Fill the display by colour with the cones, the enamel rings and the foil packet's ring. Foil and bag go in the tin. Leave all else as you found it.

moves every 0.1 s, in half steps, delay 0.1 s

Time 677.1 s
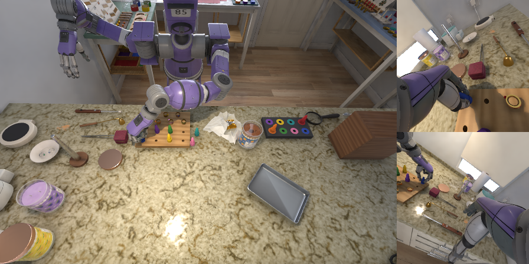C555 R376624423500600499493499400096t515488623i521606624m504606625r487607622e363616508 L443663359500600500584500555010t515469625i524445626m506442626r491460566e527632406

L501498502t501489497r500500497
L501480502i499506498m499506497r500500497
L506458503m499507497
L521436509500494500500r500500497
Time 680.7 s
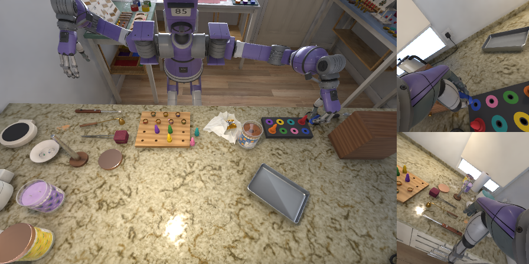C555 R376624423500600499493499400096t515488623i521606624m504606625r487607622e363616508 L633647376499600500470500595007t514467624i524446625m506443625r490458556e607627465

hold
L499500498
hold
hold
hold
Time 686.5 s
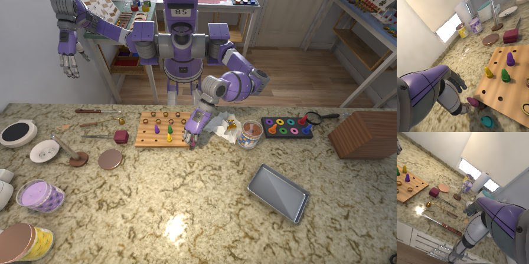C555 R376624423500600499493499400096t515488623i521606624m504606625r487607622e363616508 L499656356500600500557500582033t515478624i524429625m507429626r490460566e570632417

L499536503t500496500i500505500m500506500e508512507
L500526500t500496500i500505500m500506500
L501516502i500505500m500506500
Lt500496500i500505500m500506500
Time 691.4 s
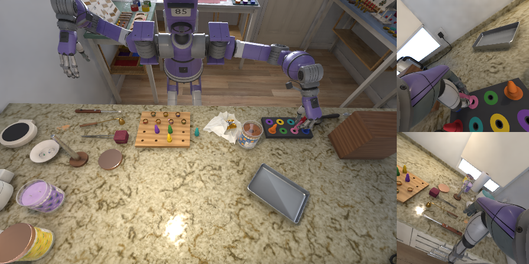C555 R376624423500600499493499400096t515488623i521606624m504606625r487607622e363616508 L620657375503600500469501595008t516467625i523445625m506445626r490458556e608629470

L500514500
hold
hold
hold
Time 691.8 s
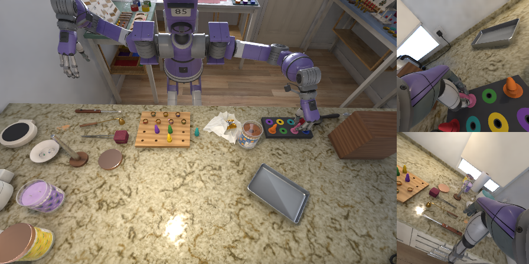C555 R376624423500600499493499400096t515488623i521606624m504606625r487607622e363616508 L620660375503600500469501595007t516467625i523445625m506445625r490457555e608630471

L502506499t500494498i500502499m500504498
L502512499t500499500i500501500m500501500
Lt500501500i500499500m500499500
L500504500t500501500i500498500m500498500
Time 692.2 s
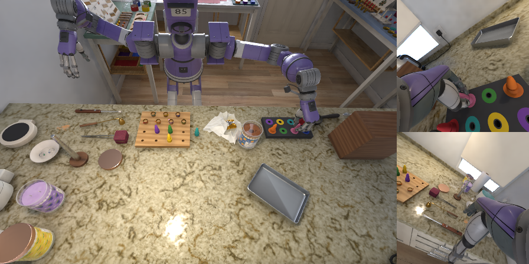C555 R376624423500600499493499400096t515488623i521606624m504606625r487607622e363616508 L620661375503600500469501595009t516469625i524445626m506444626r490457555e608630471

Lt500502500i500497500m500497500
L501496497t500503500i500497500m500497500
L499478498t500508500i500490500m500488500r500502504
L496458500t500510500i500487500m500486500r500503506
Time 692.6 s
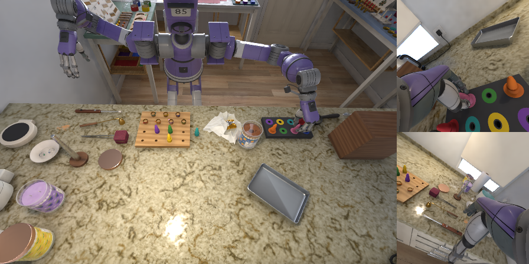C555 R376624423500600499493499400096t515488623i521606624m504606625r487607622e363616508 L620660375503600500469501595015t516471625i524441626m506441626r490457555e608630471

L488440502500504500500t500506500m500489500r500502508e499486489
L470426500500508500500e497484481
L435432496500514500500r500500504e497486477
L400446492502520499500t500499500r500500503e494490472
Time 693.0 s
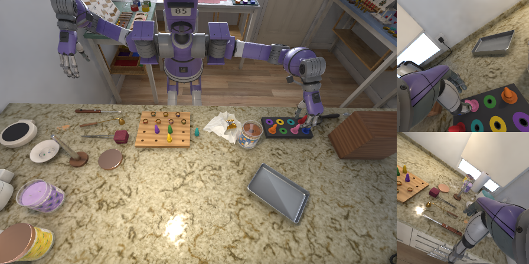C555 R376624423500600499493499400096t515488623i521606624m504606625r487607622e363615508 L615647375503600500473501596035t515479625i524429626m506428626r490459563e608627468

L380460487500524500500e491492466
L369470484501528502500e489490458
L368480482501530502500
L370484481501530502500
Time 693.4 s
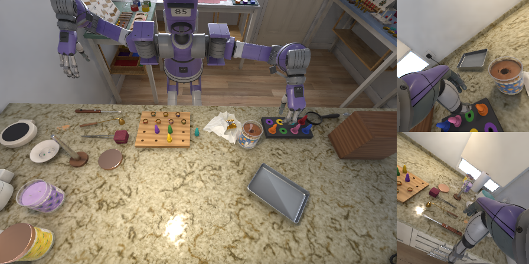C555 R376624423500600499493499400096t515488623i521606624m504606625r487607622e363616508 L589639372503600500491501600034t516478625i524429626m506428626r490459566e606626462

L373490484501532502500
L370492486501534502500
L367494485501534502500
L364496484501534502500e464494437
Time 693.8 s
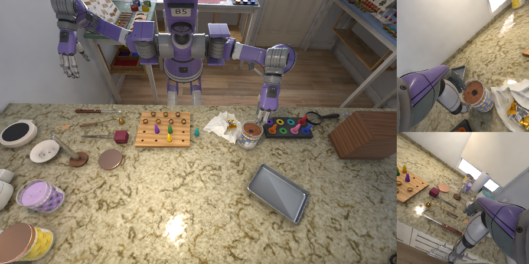C555 R376624423500600499493499400096t515488623i521606624m504606625r487607622e363616508 L562637369503600499515500599034t516478625i524429626m506428626r490459566e601625450

L362498483499534503500e454490431
L365500486499534503500e451496433
L365502486501534502500e443498431
L367504485501534502500e437496434
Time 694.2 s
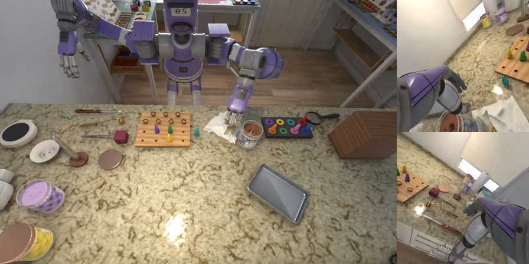C555 R376624423500600499493499400096t515488623i521606624m504606625r487607622e363616508 L533637366502600499539500592034t516478625i524429626m506428626r490459566e592624435

L369508484501532502500
L365514486501532502500
L371518487501528502500
L373520491499528503500
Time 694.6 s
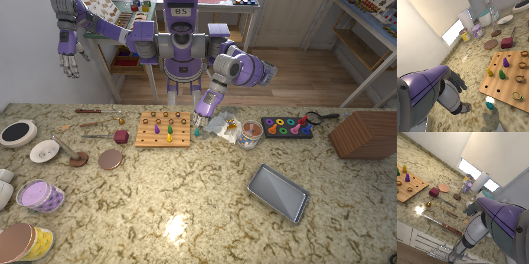C555 R376624423500600499493499400096t515488623i521606624m504606625r487607622e363616508 L504639363501600500560499580034t516478625i524429626m506428626r490459566e576623421

L383526492499524503500e427504462
L392532489498522501500
L412538488498516501500
L436542491500512500500
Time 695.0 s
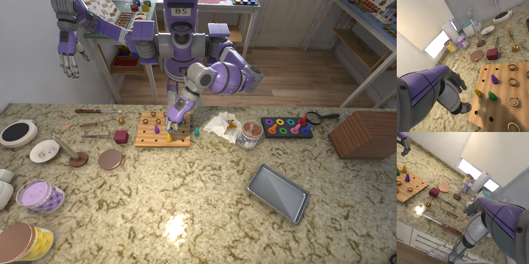C555 R376624423500600499493499400096t515488623i521606624m504606625r487607622e363615508 L480644360500600500573500569034t516478625i524429626m506428626r490459566e560624412

L463538495501508502500
L483532498
L497518499
hold
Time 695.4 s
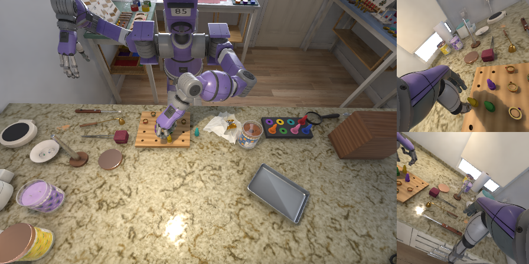C555 R376624423500600499493499400096t515488623i521606624m504606625r487607622e363616508 L473652360500600500576500565034t516478625i524429626m506428626r490459566e553628410

hold
hold
L499520498t499493500i500506500m500506500
L501538497
L501544497i500506500m500506500
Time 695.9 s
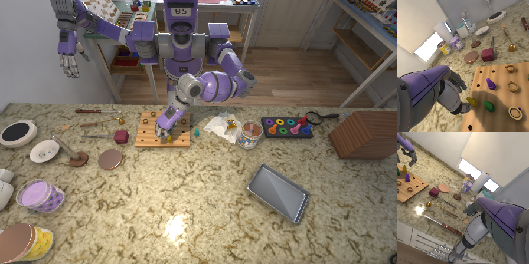C555 R376624423500600499493499400096t515488623i521606624m504606625r487607622e363616508 L473654359500600500576500565032t515477625i524430626m506429626r490459566e553630410

L499540498t500494500i500506500m500506500
L500528500t500495500i500506500m500506500
L503516501t500494500i500506500m500506500
Lt500494499i500506499m500506499
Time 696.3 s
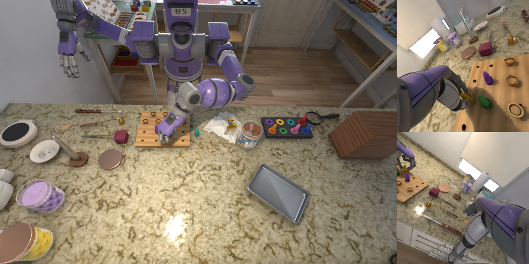C555 R376624423500600499493499400096t515488623i521606624m504606625r487607622e363616508 L473662359500600500576500565016t515468625i524438626m506438626r490459566e554635410

Lt500494499i500506499m500506499
L498500501t500499500i500501500m500506500
Lt501497499i499502500m500501500
Lt501492498i499504499m500501499r500500499
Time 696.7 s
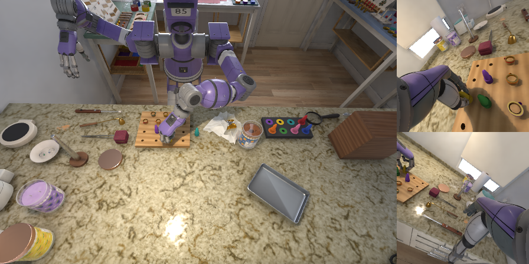C555 R376624423500600499493499400096t515488623i521606624m504606625r487607622e363616508 L473662359500600500576500565009t514466625i524442626m506444626r490459566e554635410

Lt502489496i499505498m500501498r500500497
Lt501490497m500502498
Lt501490497i499506498m500504498r500500497
L500496500i498507498r500500497
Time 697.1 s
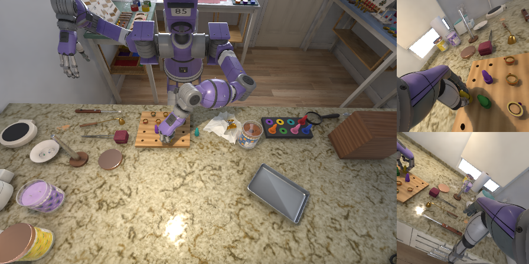C555 R376624423500600499493499400096t515488623i521606624m504606625r487607622e363616508 L473662359500600500576500565007t515464624i524441626m506443625r490459564e554635410

L500480500
L504460503r500500497e504472500
L519442515500494500500i499507498r500499497
L545434528499488498500
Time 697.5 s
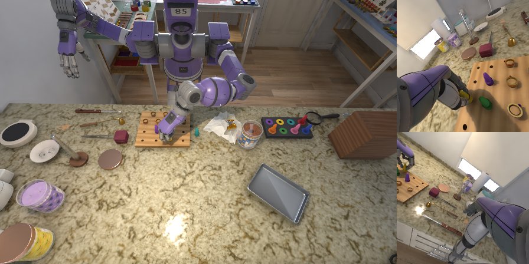C555 R376624423500600499493499400096t515488623i521606624m504606625r487607622e363616508 L473658360499600500576500565007t514464624i524441626m506444625r490459560e554632410

L572438541500484500500r500499497
L596450548500480500500t502489497i498508498
L610464553500476500500t502487496i498508497m500505498r500499498
L620470556502472499500e596484562
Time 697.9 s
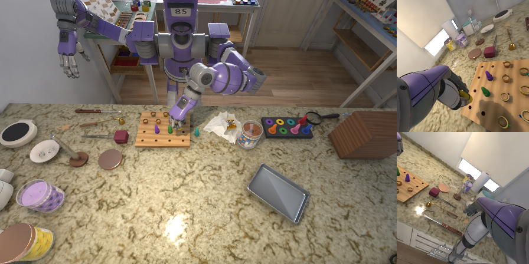C555 R376624423500600499493499400096t515488623i521606624m504606625r487607622e363616508 L487646367500600499568501573007t514464624i525442626m506444625r490458557e566627415

L623478552502470499500i498509497r500499499
L622482546502470499500
L628488540502468499500
L627494534502468499500
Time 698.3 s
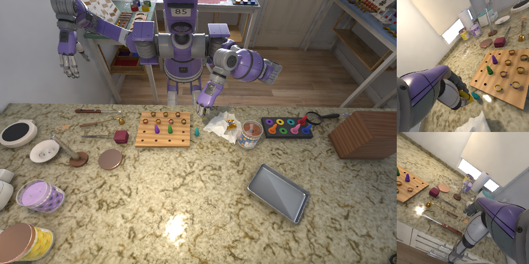C555 R376624423500600499493499400096t515488623i521606624m504606625r487607622e363616508 L513641378500600499551501586007t514464624i525442626m507444625r490457556e586625430

L634500526502468499500
L636504521502468499500e560502600
L632506518502468499500e547496597
L633506520502466499500
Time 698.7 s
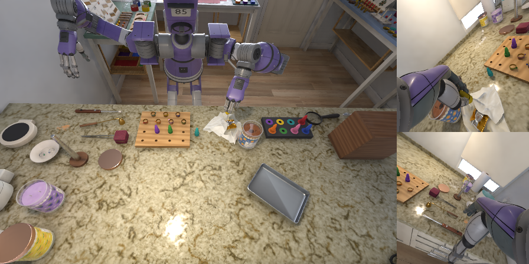C555 R376624423500600499493499400096t515488623i521606624m504606625r487607622e363616508 L540640384500600499529501596007t514464624i525442626m507444625r490457555e601626449

L628504518502468499500
L625504517502470499500
L626506515500472500500t504488496i498509496m499503499
L626510512499474498500
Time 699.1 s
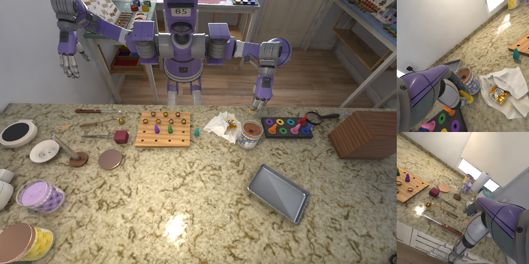C555 R376624423500600499493499400096t515488623i521606624m504606625r487607622e363616508 L568641388500600500506500600006t514464624i525441626m507445625r490457555e608626468

L622514508499476498500
L612518502500478500500
L591522497502484499500
L574522494501488497500
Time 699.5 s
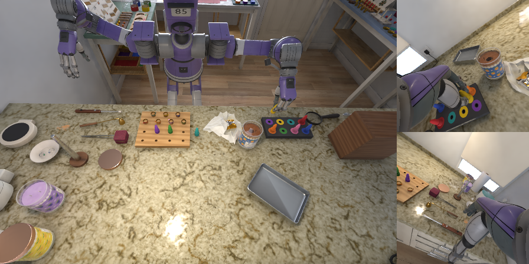C555 R376624423500600499493499400096t515488623i521606624m504606625r487607622e363616508 L594644389499600500488500599005t514463624i525441626m506446624r490457555e609626480

L548522497499492498500t503489497i497511497m500501500
L522520499
L506512499
L502504499
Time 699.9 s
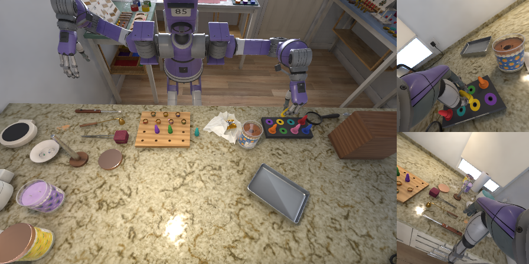C555 R376624423500600499493499400096t515488623i521606624m504606625r487607622e363616508 L605649389500600500482500598005t514463624i525441626m506446625r490457555e609626483

hold
hold
L501510502497498499500
L504518503496498500500
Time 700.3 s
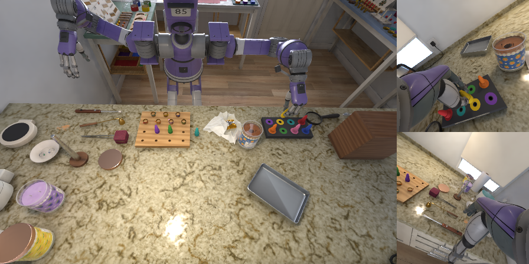C555 R376624423500600499493499400096t515488623i521606624m504606625r487607622e363616508 L605649389500600500482500598005t514464624i525441626m506446625r490457555e609626483

L506524503493500499500
L506526503493502499500
L505526502496500500500
L503524501496500500500
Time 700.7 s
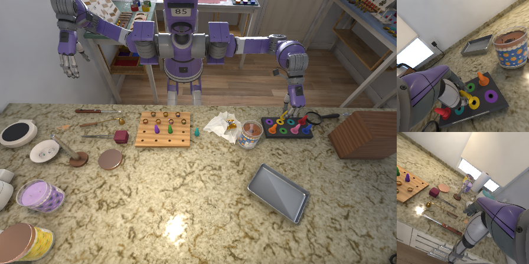C555 R376624423500600499493499400096t515488623i521606624m504606625r487607622e363616508 L607655389500600495482505598005t514464624i525441626m506446625r490457555e609625488

L503518501
L503514501500500500500
L502512499
L499510498
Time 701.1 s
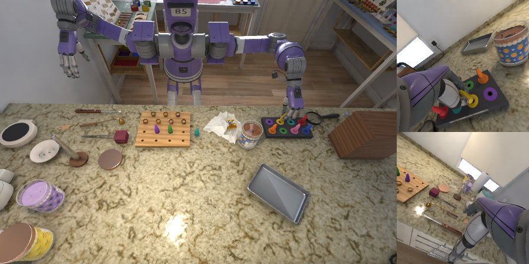C555 R376624423500600499493499400096t515488623i521606624m504606625r487607622e363616508 L607658389500600494482506598005t514463624i525441626m506446625r490457555e609625490

L500510500
hold
hold
L502506499
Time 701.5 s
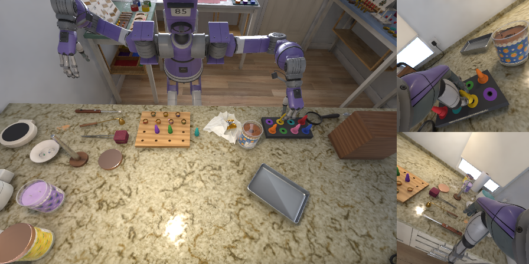C555 R376624423500600499493499400096t515488623i521606624m504606625r487607622e363616508 L607658389500600493482507598005t514463624i525441626m506446625r490457555e609625490

L502500499
L500498500
L499500498
hold
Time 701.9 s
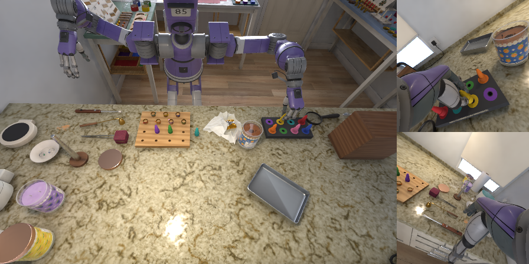C555 R376624423500600499493499400096t515488623i521606624m504606625r487607622e363616508 L607658389500600494482506598005t514464624i525441626m506446625r490457555e609625489

L497500499
hold
L497502499
L497502499
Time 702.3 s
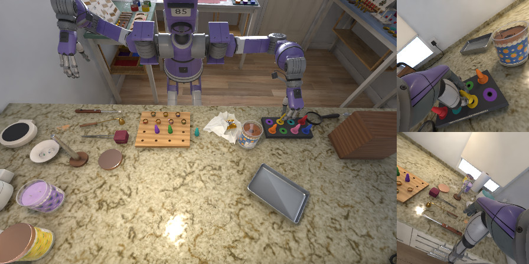C555 R376624423500600499493499400096t515488623i521606624m504606625r487607622e363616508 L607658389500600494482506598005t514464624i525441626m506446625r490457555e609625489

L497502499
hold
L499504498
Lt504489497i497511496m501500500
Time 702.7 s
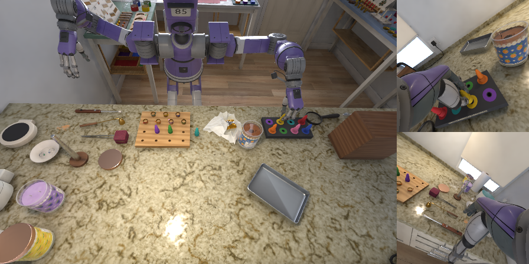C555 R376624423500600499493499400096t515488623i521606624m504606625r487607622e363616508 L606658389500600494482506598005t514464624i525441626m505446625r490457555e609625489

L500506500
hold
hold
L500500500
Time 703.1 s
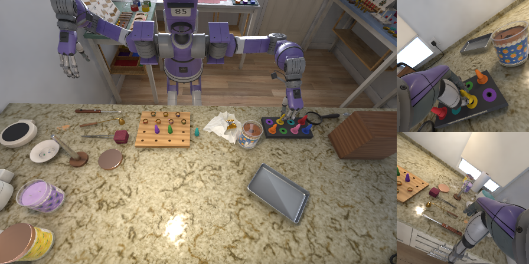C555 R376624423500600499493499400096t515488623i521606624m504606625r487607622e363616508 L606658389501600494482506598005t515464624i524441626m506446625r490457555e609625489

L500494500
L500492500
L500492500
hold
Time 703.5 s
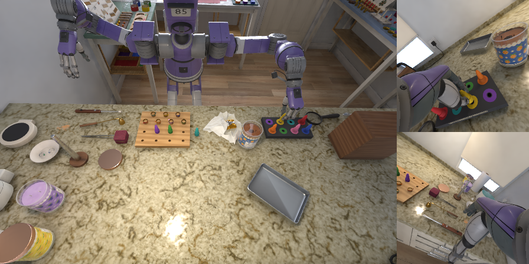C555 R376624423500600499493499400096t515488623i521606624m504606625r487607622e363616508 L606657389500600494482506598006t515464625i524440626m506445625r490457555e609625489

L500498500
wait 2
L500504500
L501508502
L499512503
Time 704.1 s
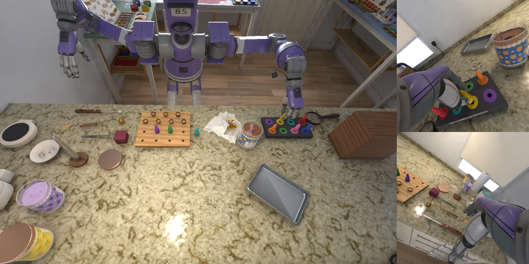C555 R376624423500600499493499400096t515488623i521606624m504606625r487607622e363616508 L606657389500600494482506598006t515464625i524440626m506445625r490457555e609625489

L498510501t502489497i498511496
L500508500
L500506500
hold
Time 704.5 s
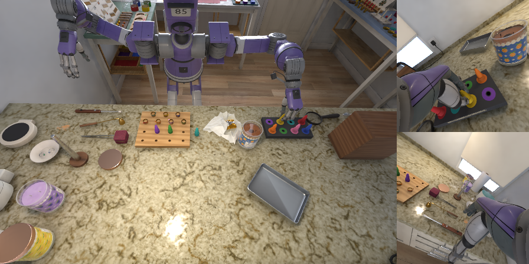C555 R376624423500600499493499400096t515488623i521606624m504606625r487607622e363616508 L606659389500600494482506598006t515464625i525441626m506445625r490457555e609625490

hold
hold
L500506500t501494498i499506498
L500512500t500500499i500501500
L500510500t500501500i500499500m500499500
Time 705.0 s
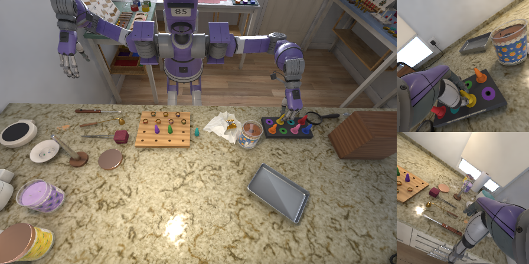C555 R376624423500600499493499400096t515488623i521606624m504606625r487607622e363616508 L606660389500600494482506598006t515464625i525441626m506445625r490457555e609625490

Lt500502500i499498500m500498500
Lt500502500i499498499m500497500
L500496500t500503500i500497500m500496500
L500480500t501507500i500493499m500490500r500501504
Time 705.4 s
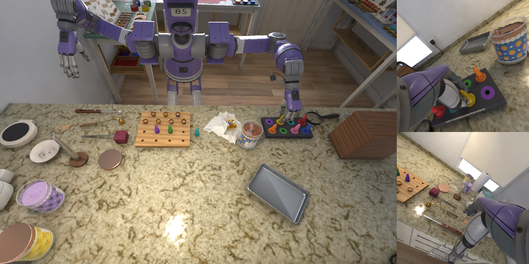C555 R376624423500600499493499400096t515488623i521606624m504606625r487607622e363616508 L606661389500600494482506598010t514466625i524439626m506443625r490457555e609625490

L496464500t501511500i500489500m500486501r500501505
L485456501500502500500i499492499m500489500r500501506
L469456505500506500500m500494500r500501506
L437468509500512500500r500501505
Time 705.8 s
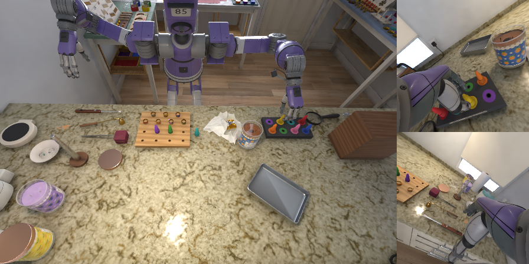C555 R376624423500600499493499400096t515488623i521606624m504606625r487607622e363616508 L605655389500600494482506598031t515476625i524429626m506431625r490458560e609625489

L404480511502518499500r500501504
L380488514503522501500
L370492515503526501500
L369492509503528501500i500501500
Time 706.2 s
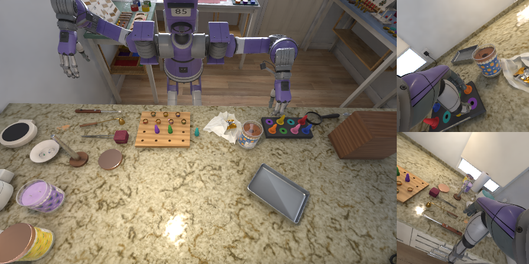C555 R376624423500600499493499400096t515488623i521606624m504606625r487607622e363616508 L586649392500600495494505600034t515478625i524428625m506429625r490459566e609625486

L368490500503530501500
L366492490503534501500e491516407
L372496485503534501500e483512400
L369498484503534501500e470510389
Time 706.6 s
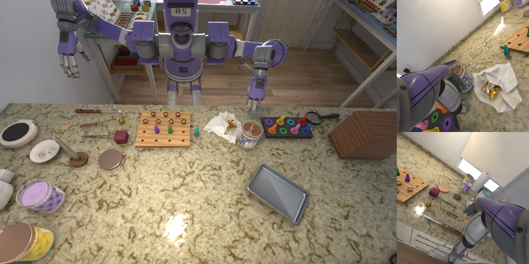C555 R376624423500600499493499400096t515488623i521606624m504606625r487607622e363616508 L559648392499600496516504599034t515478625i524429625m506429625r490460566e608628472

L369498484503534501500e460508387
L367498480500536500500
L372498477500534500500
L367500476502534499500
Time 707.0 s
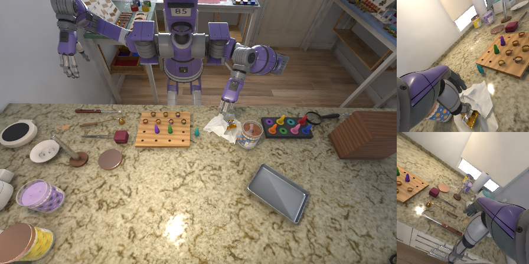C555 R376624423500600499493499400096t515488623i521606624m504606625r487607622e363615508 L531647389499600498540502592034t515478625i524429625m506429625r490460566e600630448

L366502474502532499500
L370504472500530500500e411498409
L371506467501530502500e408498420
L384508460500526500500e411498434
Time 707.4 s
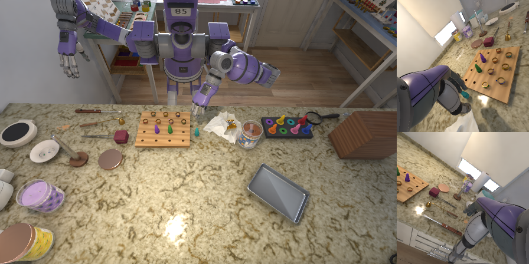C555 R376624423500600499493499400096t515488623i521606624m504606625r487607622e363616508 L502647383500600500561500579034t515478625i524429625m506429625r490460566e582630426

L391512456500522500500e409498444
L409512460498518501500
L430510467498512501500
L457514475498508501500
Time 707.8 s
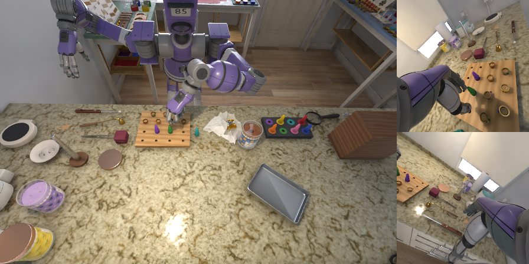C555 R376624423500600499493499400096t515488623i521606624m504606625r487607622e363615508 L479649375500600500573499568034t515478625i524429625m506429625r490460566e563630413

L478516484
hold
L499504498
hold
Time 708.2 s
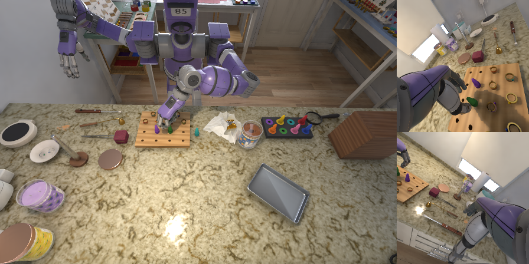C555 R376624423500600499493499400096t515488623i521606624m504606625r487607622e363616508 L473652372500600500576500565034t515478625i524429625m506429625r490460566e557631411

hold
L501522502t500494500i500504500m500505500
L499542503
L500546500i500504500m500505500
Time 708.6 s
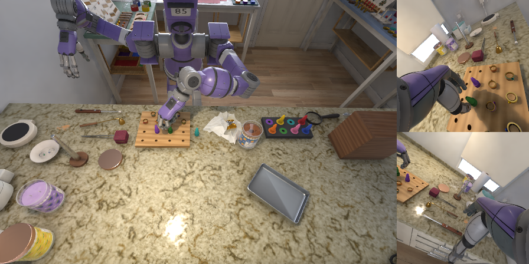C555 R376624423500600499493499400096t515488623i521606624m504606625r487607622e363616508 L473655372500600500576500565030t515476625i524431625m506431625r490460566e558632411

L499536498t500495500i500504500m500505500
L500526500t500495500i500504500m500505500
L501516502i500504500m500505500
L503508501t500495500i500504500m500505500
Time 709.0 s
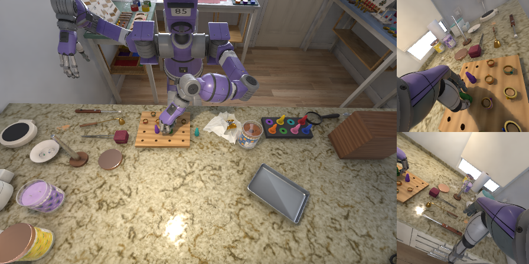C555 R376624423500600499493499400096t515488623i521606624m504606625r487607622e363616508 L473662372500600500576500565018t515469625i524436625m506437625r490460566e559637412

Lt500495500i500504500m500505500
L500500500t500495500i500504500m500505500
Lt499500500i500505500m499500500
Li500505500m500499499
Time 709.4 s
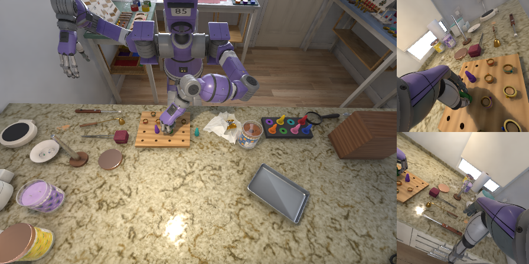C555 R376624423500600499493499400096t515488623i521606624m504606625r487607622e363616508 L473663372500600500576500565010t516466625i524440625m506442626r490460566e559637412

Lt500496499i500501500m500501499
Lt501491498i499501499m500504499r500500499
Lt501489497m500505499r500500497
L499498498t501489497i499503499
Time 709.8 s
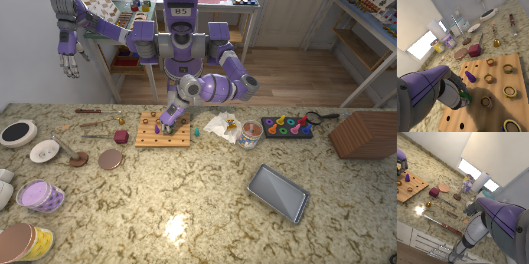C555 R376624423500600499493499400096t515488623i521606624m504606625r487607622e363616508 L473663372500600500576500565009t515465625i524441626m506441625r490459565e559637412

L499482498i499504498m500505498r500500497
L502462499t500491497i499505498r500500497
L519438506500494500500m500506497e509462500
L542426514500486500500r500500497e527454508
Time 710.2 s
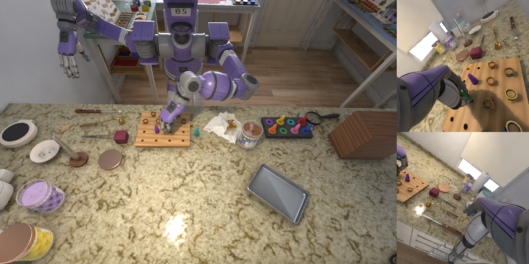C555 R376624423500600499493499400096t515488623i521606624m504606625r487607622e363616508 L473657372500600500576500565008t516464625i523441625m506441625r490459561e558635412

L572426525500478500500r500499497e550458521
L596438531500476500500t501489497m499506498e572468537
L614454530500472500500r500499497
L625464526502470499500t501488496i499505498m499507497r500499498
